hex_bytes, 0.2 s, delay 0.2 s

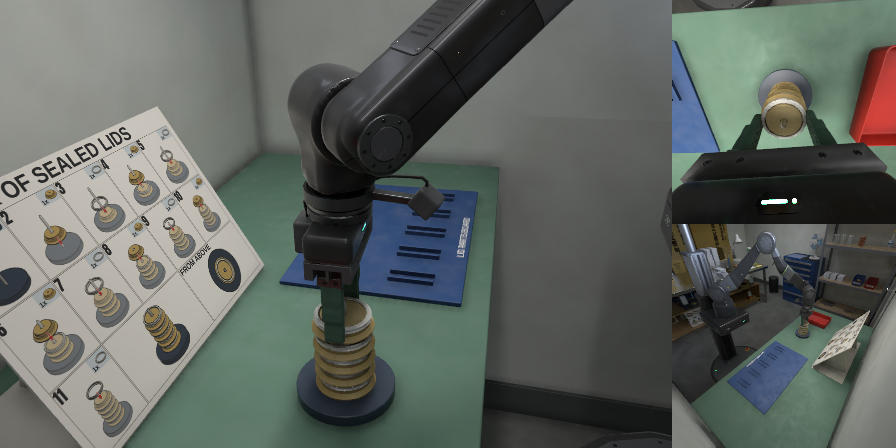R -6 352 503, -1 100 3, -24 3 -97, 61. Base. Camera 1226, -2 44 90, 100 4 0

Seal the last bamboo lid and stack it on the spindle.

8067F6818800800800880800800800
